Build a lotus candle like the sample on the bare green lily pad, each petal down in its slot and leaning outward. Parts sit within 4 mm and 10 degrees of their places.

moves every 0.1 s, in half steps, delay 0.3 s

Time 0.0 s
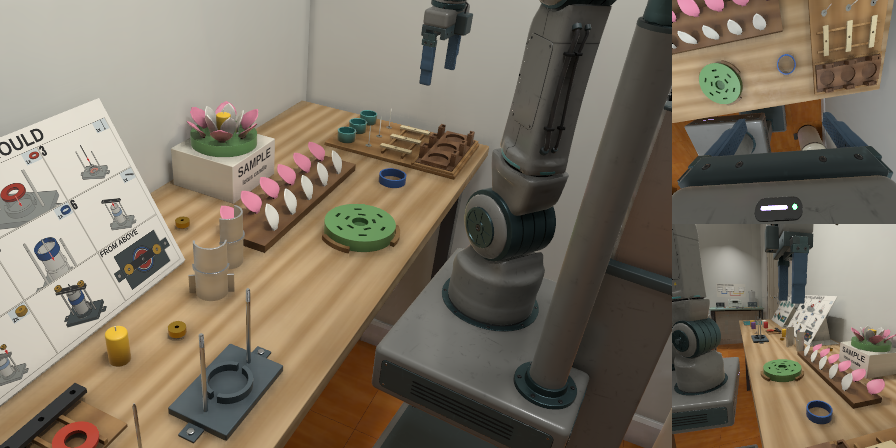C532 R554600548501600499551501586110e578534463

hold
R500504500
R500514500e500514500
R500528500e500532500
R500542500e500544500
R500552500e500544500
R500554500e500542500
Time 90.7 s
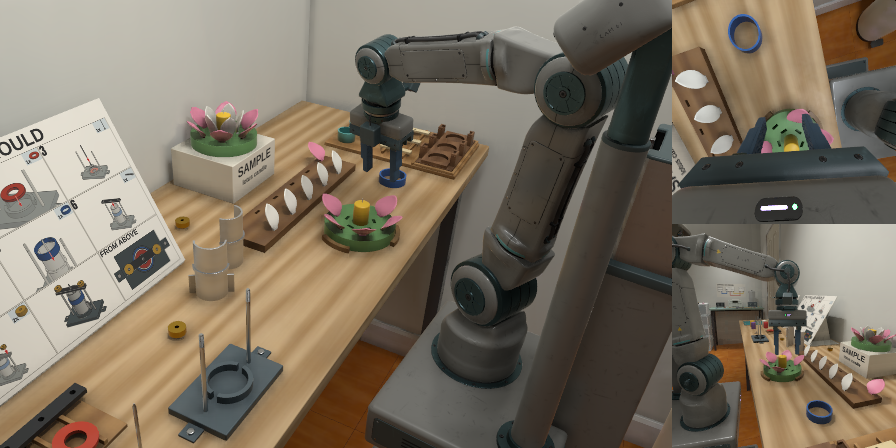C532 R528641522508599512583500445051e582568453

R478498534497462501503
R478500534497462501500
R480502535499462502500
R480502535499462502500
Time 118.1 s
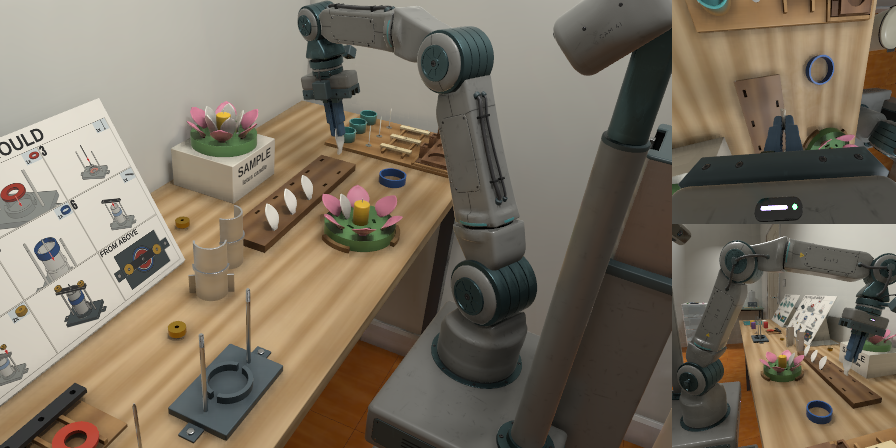C532 R508637559520597486583476450004e551577499

R512492458501536503500
R514498454499536502500
R514500452499536502500
R513502456500538500500
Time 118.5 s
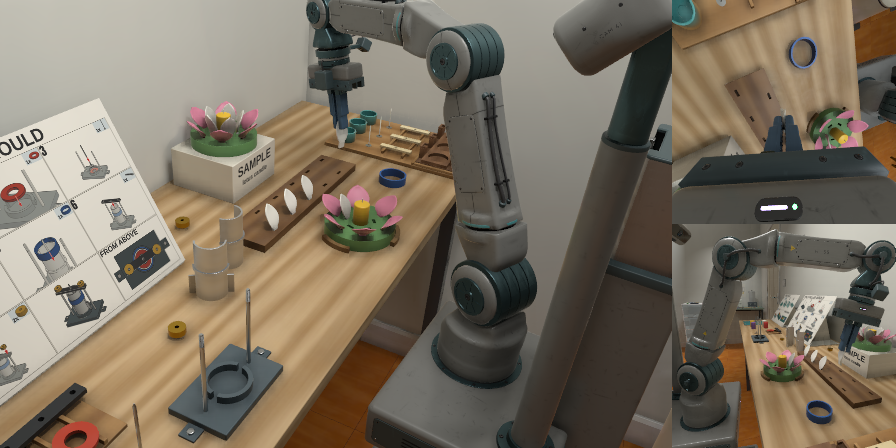C532 R510633553514598483568478430004e554573493

R512500458500538500500
R512500458500536500500
R513500456497536501500
R513500456497536501500
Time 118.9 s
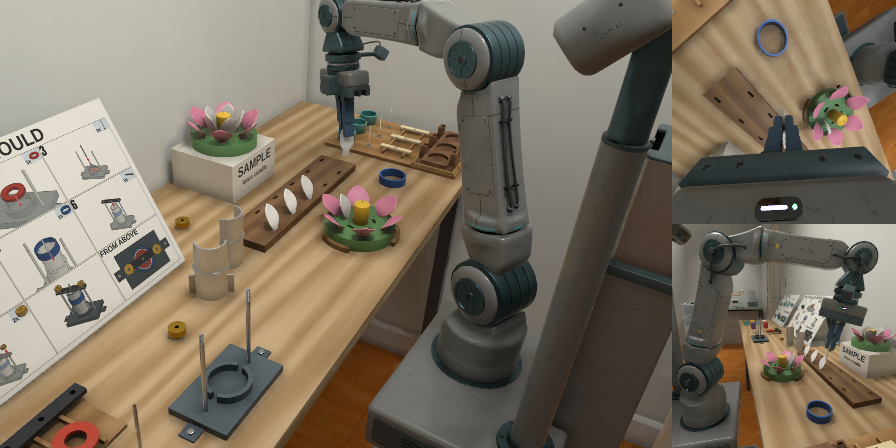C532 R512633543509598480547479414004e559570486

R515498456497536501500
R516498455496536499500
R516498455496536499500
R515500456496536499500
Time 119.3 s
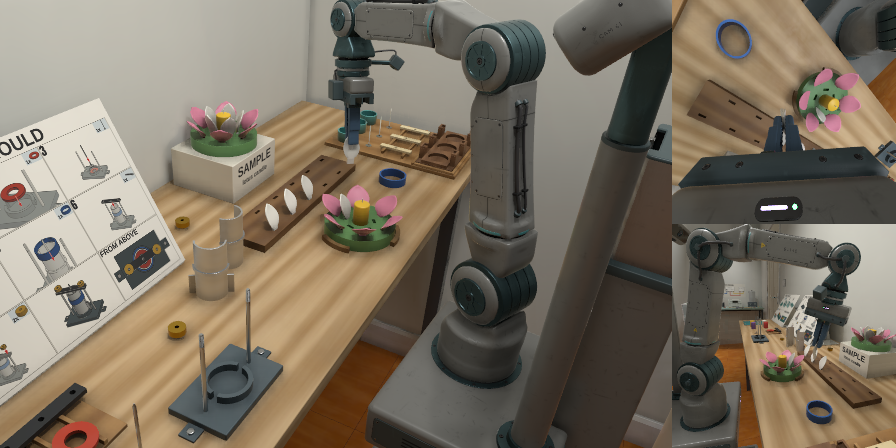C532 R515633534502597478524478405004e565568478

R516500455496536500500
R514500454494534498500
R513502451494528498500
R514510452496516499500
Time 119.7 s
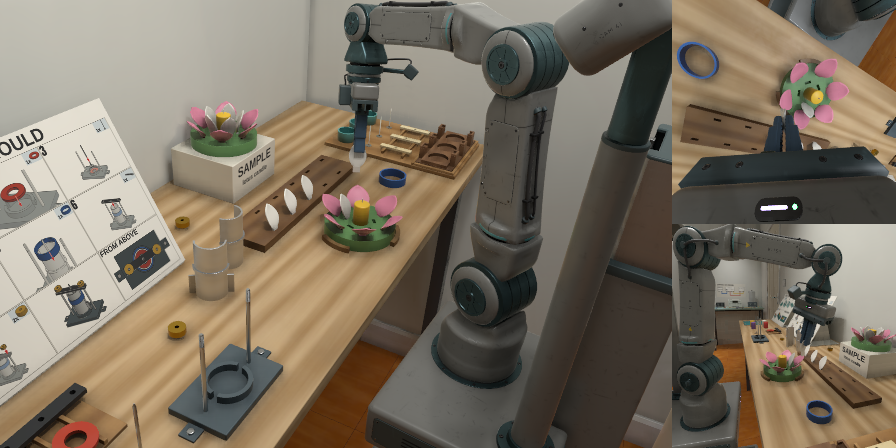C532 R518633525497597475498475403004e571567470

R516518455
R509528471
R502532488
R500524500
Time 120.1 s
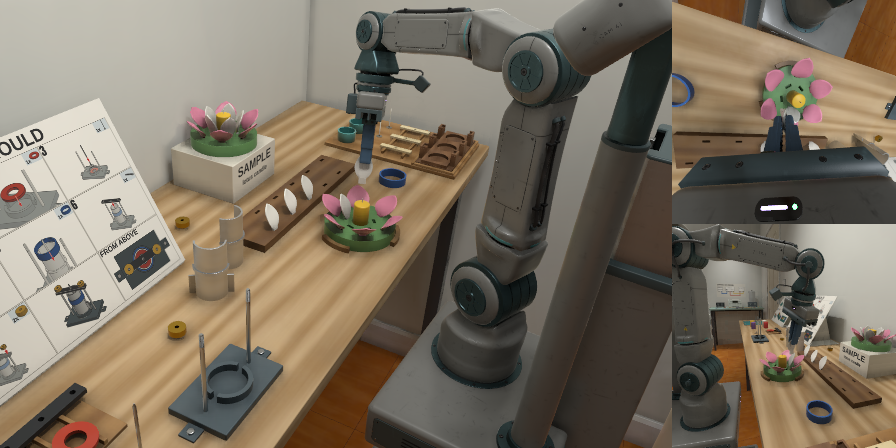C532 R520635515494596473485473405004e577567463

R499514502
R499506502
R500504500
R500502500
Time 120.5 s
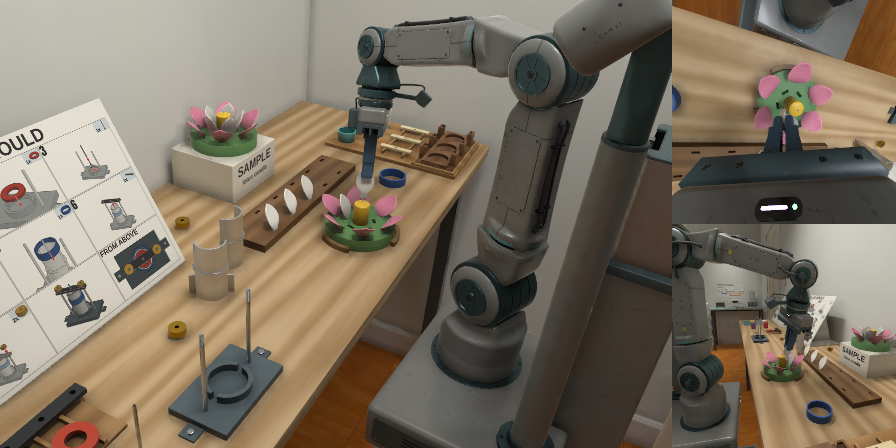C532 R521640513494596473486473405004e577567463

R500502500
hold
hold
hold
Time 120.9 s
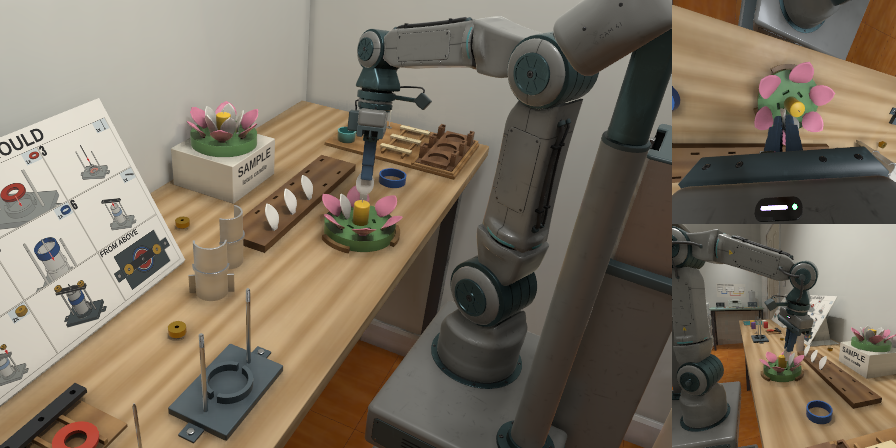C532 R521641513494596473486473405004e577567463

R500504500
R500510500
R499518497
R499524497
R501526498
R500522500
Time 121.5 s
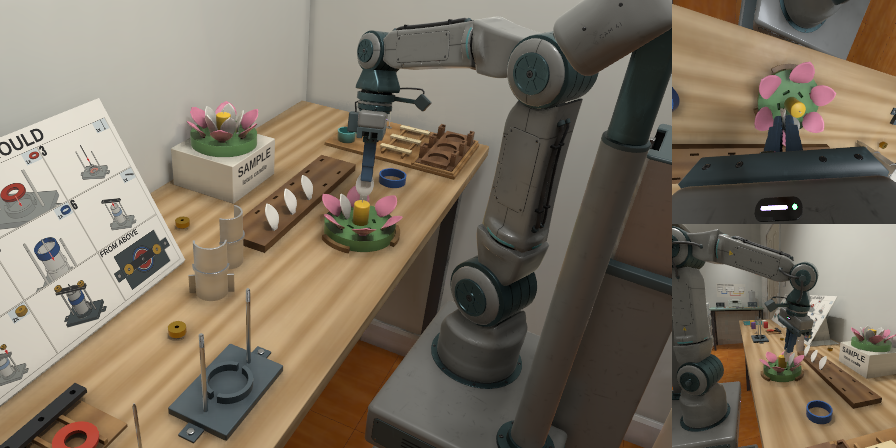C532 R521642513494596473486473405004e576567463

R501516498
R500510500
R500506500
hold
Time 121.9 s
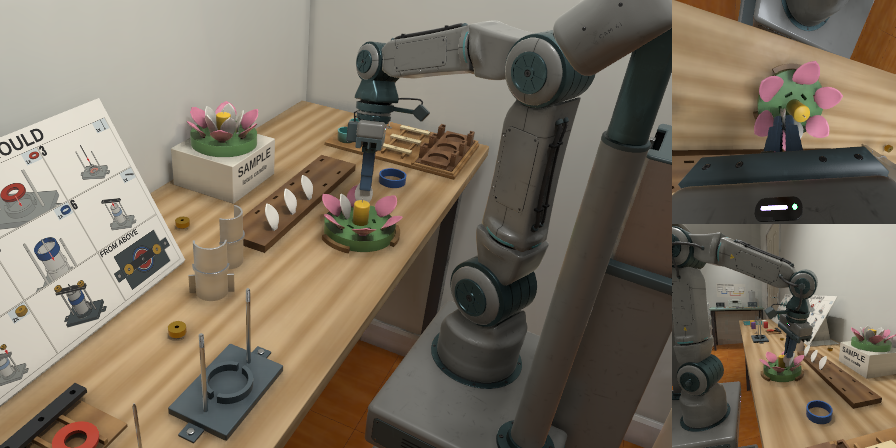C532 R520647513494596473485472405004e576567464

hold
hold
hold
hold
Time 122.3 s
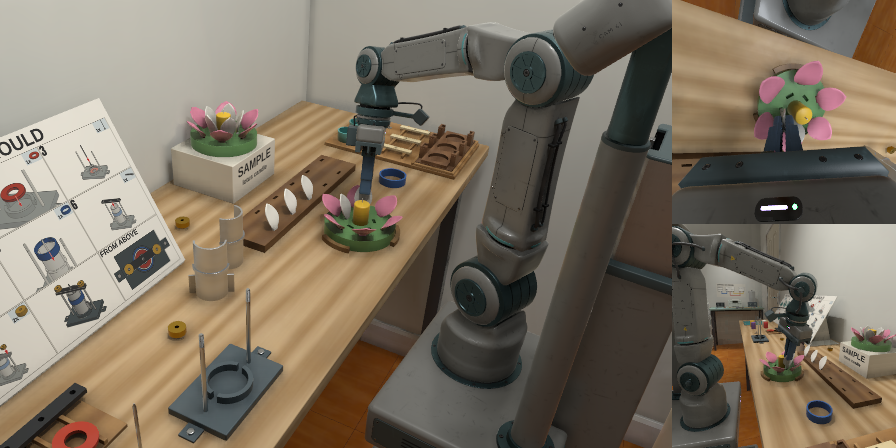C532 R520648513494596473486473405004e576567464

hold
R500502500
R502504501
R502504501
R502504501
R500506500
R499506502
R499508502
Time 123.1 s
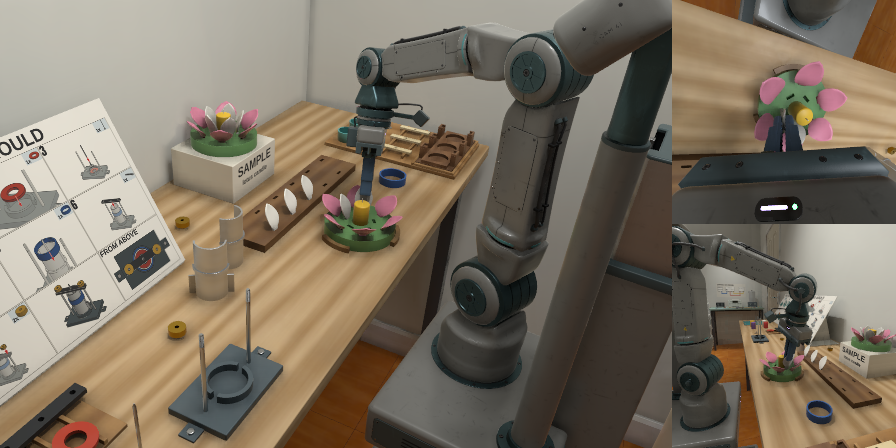C532 R521649513494596473486473405004e576567464

R500508500
R500506500
R500504500
hold
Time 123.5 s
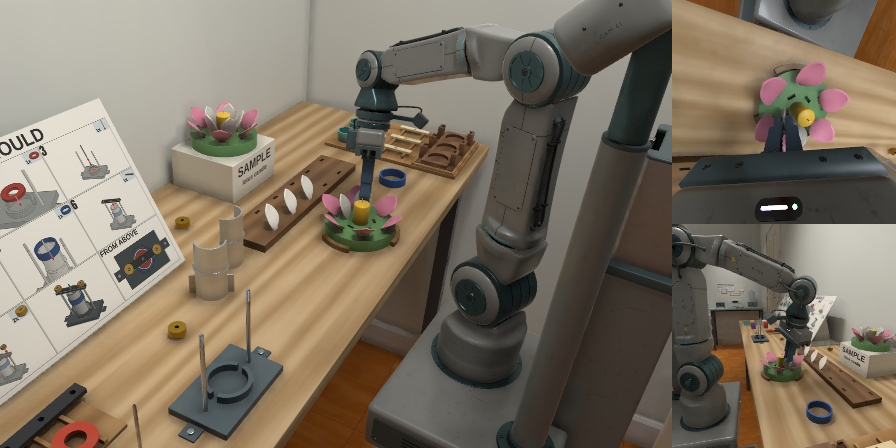C532 R521650513494596473485472405004e575567465

hold
hold
R500500500500500500514
R500500500500500500509
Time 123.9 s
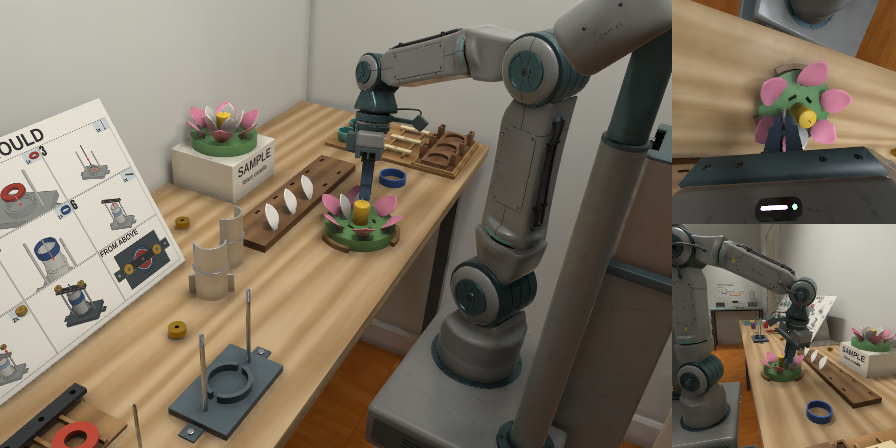C532 R521651513494596473486473405004e575567465

hold
hold
hold
hold
R502492501
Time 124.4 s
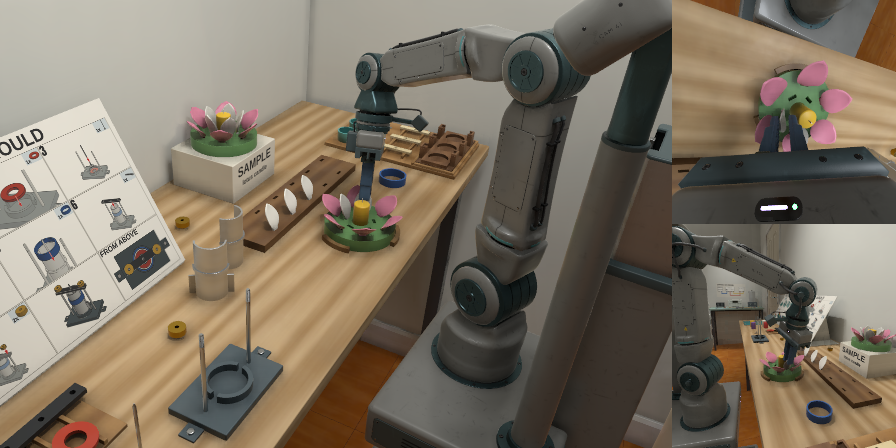C532 R521651513494596473486473405013e575567465

R503484503
R503470510
R501462513502498501500
R499462513502488501500
R498468512504478501500
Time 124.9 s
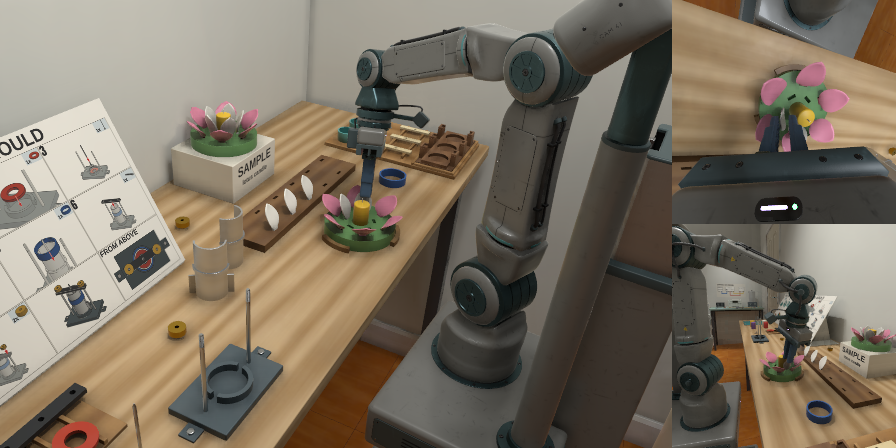C532 R521648514494596473486473405013e576567464

R487476516504468501500
R476480518504464501503
R466490521504462500500
R461498517504460500500
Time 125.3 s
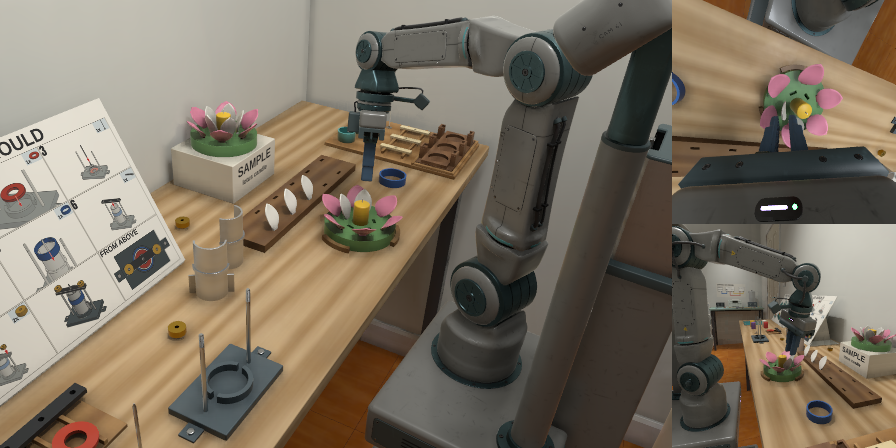C532 R520641517497597475499475403013e575567465

R459502516504460501500
R459502516502460501503
R461500517502462501500
R461500517502462501500
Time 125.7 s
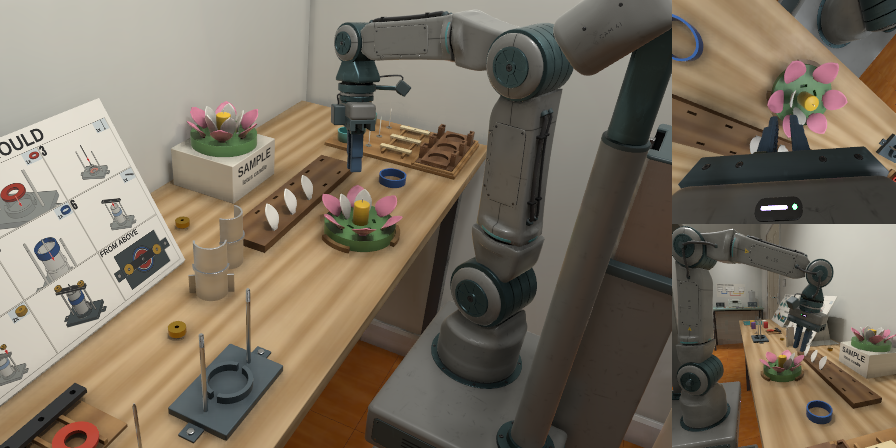C532 R513639520503597478526478406016e569567471

R461500517502460501500
R461500517501460498504
R459500516501462498500
R459500518499462497500
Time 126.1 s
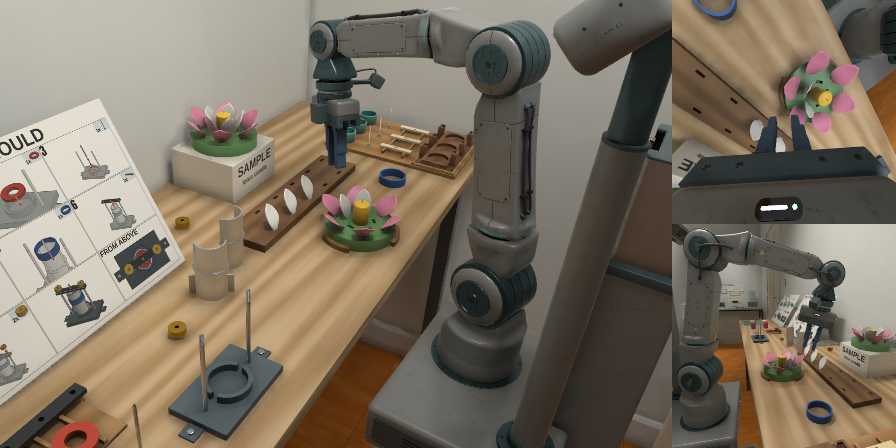C532 R505639524509598481551479417019e563568477

R459500518499460497500
R460502521499460497503
R464506516498462499500
R468514511496466499500
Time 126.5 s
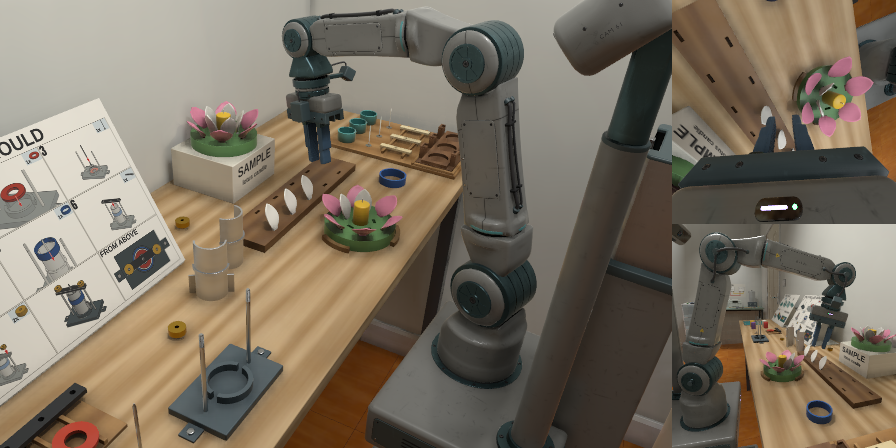C532 R497639528516597483572477435023e555571484

R483532504497474497500
R499548497499484497500e496504511
R508550495500492500500
R511544494
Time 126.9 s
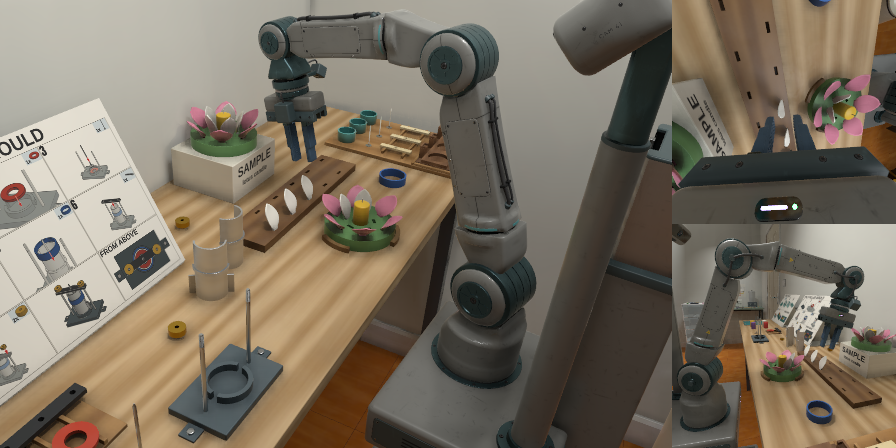C532 R491643531521597486585475454026e548574488

R508530495
R505516498
R503506499
R501504498
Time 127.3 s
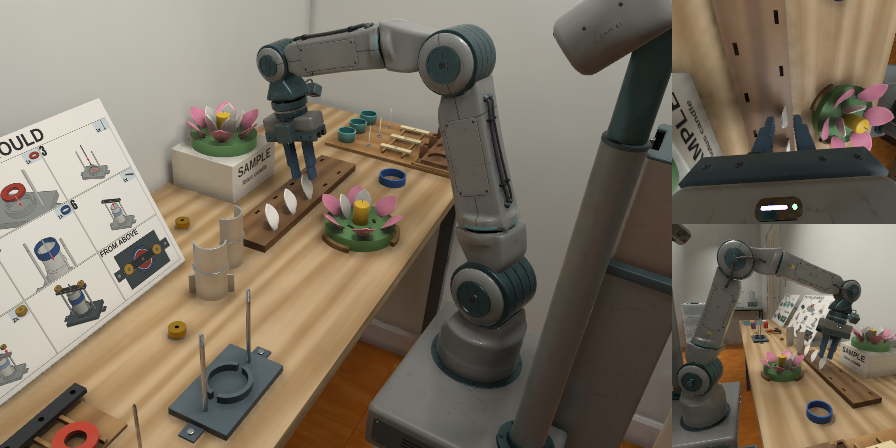C532 R493652529522597487587474457026e549573489

R503502499
R502502501
hold
hold
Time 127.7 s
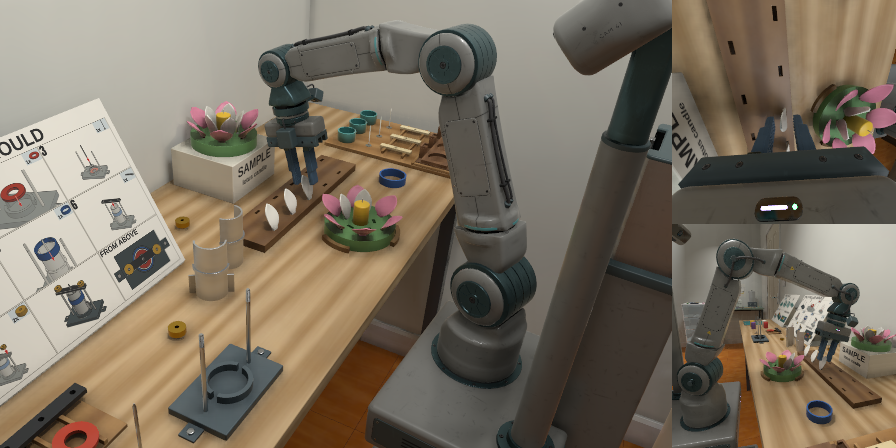C532 R493653529522597487587474457026e549573489

hold
R500500500500500500496
hold
R500500500500500500496
hold
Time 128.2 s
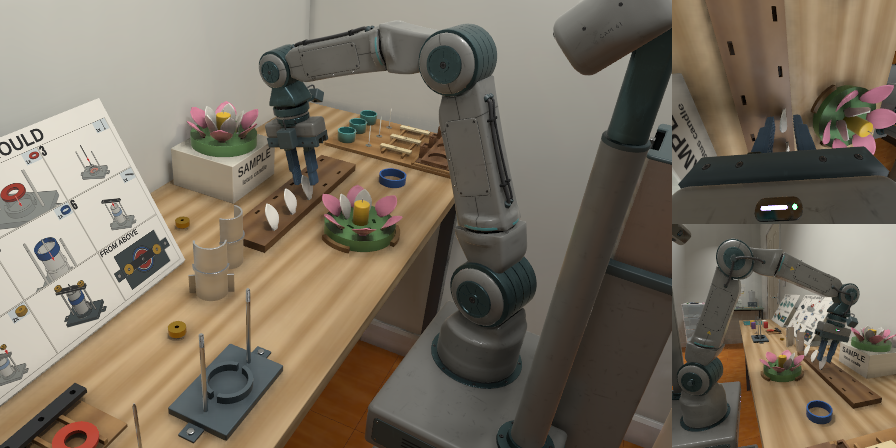C532 R493653529522597487587474457022e549573489

R500500500500500500496
hold
R500500500500500500496
hold
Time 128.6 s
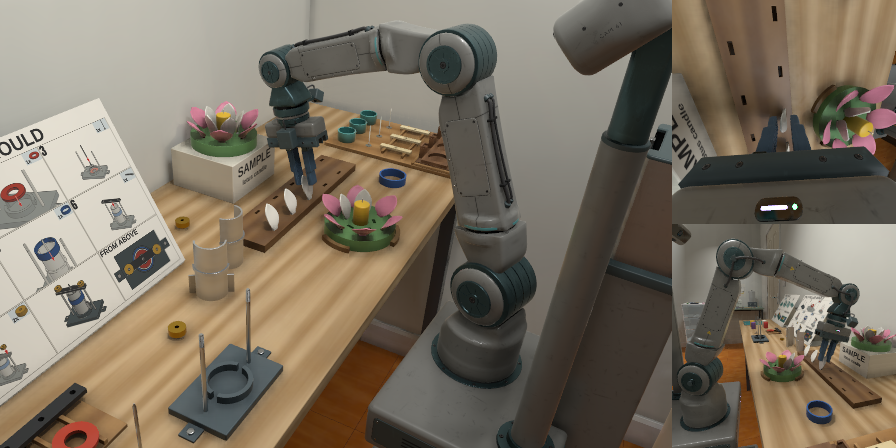C532 R493653529522597487587474457014e549573489

R500500500500500500497
hold
R500500500500500500497
hold
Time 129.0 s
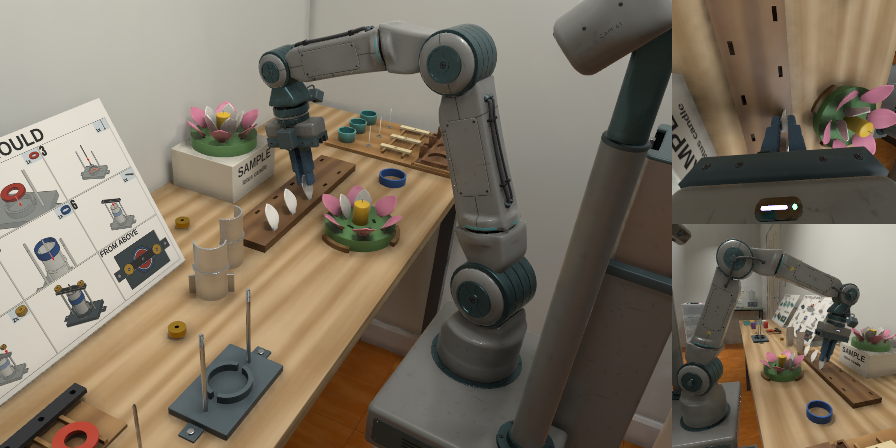C532 R493653529522597487587474457005e549573489

hold
R497500501500500500506
hold
hold
R500500500501500503500
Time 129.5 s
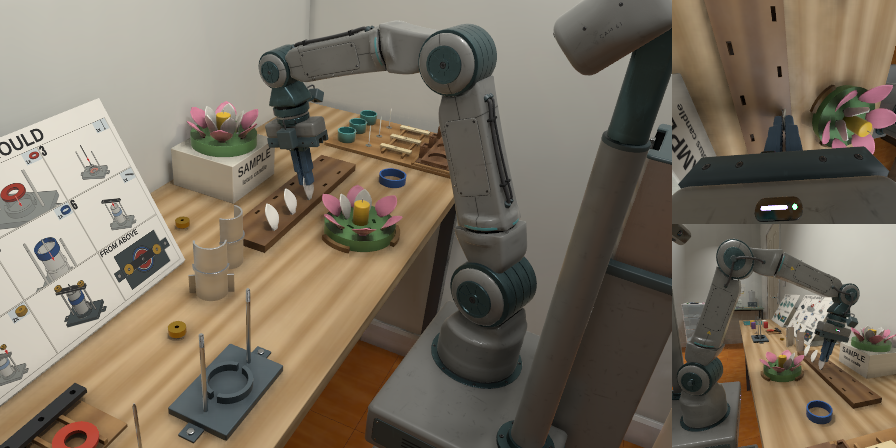C532 R494653529522597487587474457004e549574489

hold
hold
hold
R497494501
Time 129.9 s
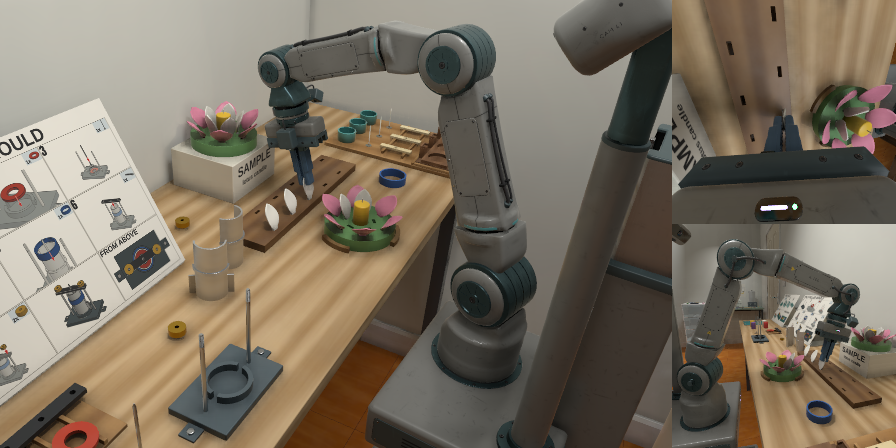C532 R494653529522597487587474457004e549573489

R497486501
R497472501
R497460501
R497446501
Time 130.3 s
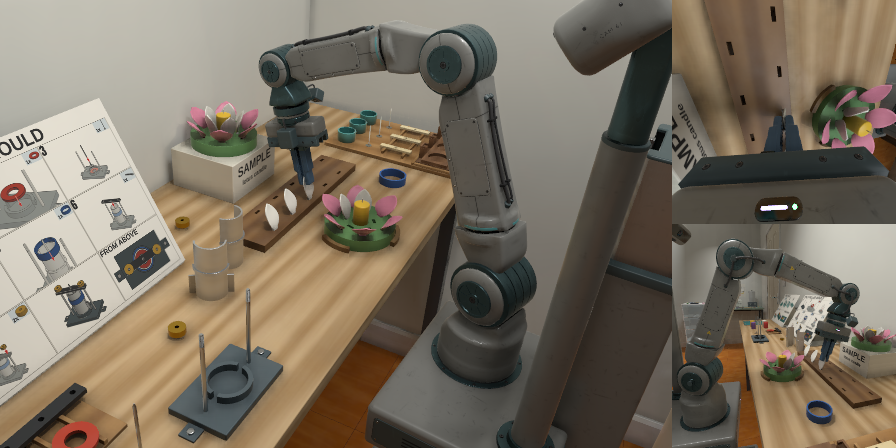C532 R494652529522597486586474457004e549573489

R500438500500498500500
R503438499500490500500
R506446496499480502500
R509462488501472503500
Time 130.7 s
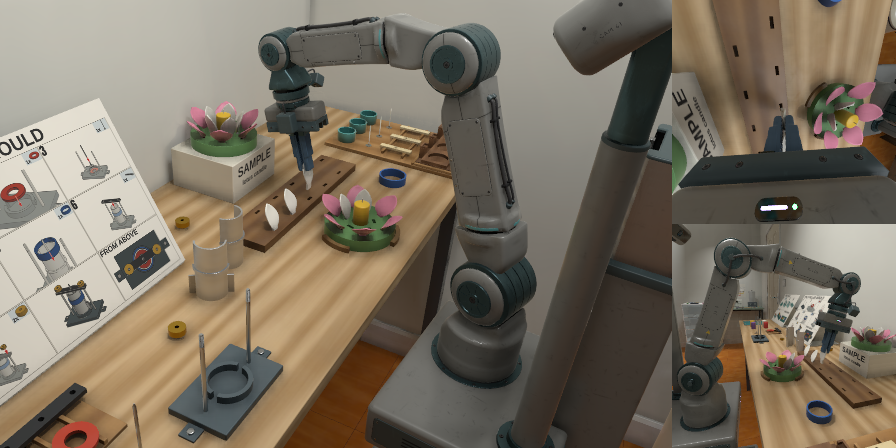C532 R493642529522597487587475458004e551573487

R515476478500466504500
R521488469501464503500
R523494468501462503500
R524498466501462503500
